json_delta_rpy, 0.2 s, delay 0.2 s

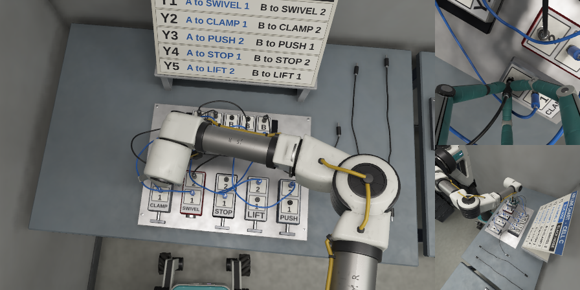R 487 94 75, 11 20 -97, -99 10 -9, 7, tips 0 -9 198, 10 5 198, -8 4 198. Base. Camera 310 -67 1083, 24 1 -97, 2 -100 -1

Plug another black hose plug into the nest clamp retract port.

{"arm": {"position": {"x": -0.1, "y": 0.0, "z": -0.6}, "grip": 0.03}}
